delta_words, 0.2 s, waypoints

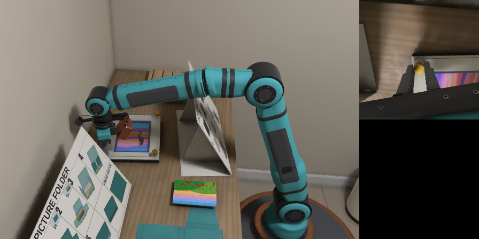R -243 945 1016, 0 100 0, -22 0 97, 21. Base. Camera 1001, 3 61 79, 100 -4 0

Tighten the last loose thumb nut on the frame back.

R down 1 ccw 22 open 15 B500500500
